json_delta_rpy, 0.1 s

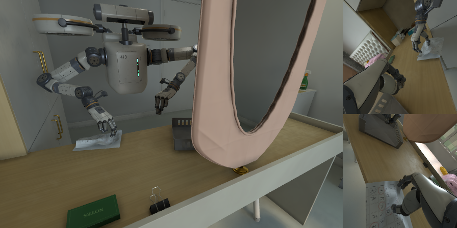R 304 -181 54, 1 2 -100, 82 58 2, 53, tips 15 13 124, 24 81 125, 6 81 126, -10 41 66, -22 39 60. L 350 76 140, 13 -27 -96, -43 85 -30, 0, tips 14 -40 123, 24 -47 125, 6 -49 124, -10 -42 60, -21 -40 54. Camera 1089 -229 438, -83 43 -36, 45 89 2

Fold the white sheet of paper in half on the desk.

{"right": {"position": {"x": 0.1, "y": 0.6, "z": -6.9}, "rotation": {"roll": 0.2, "pitch": 0.5, "yaw": 0.2}}, "left": {"position": {"x": 0.0, "y": 0.1, "z": 0.0}}}
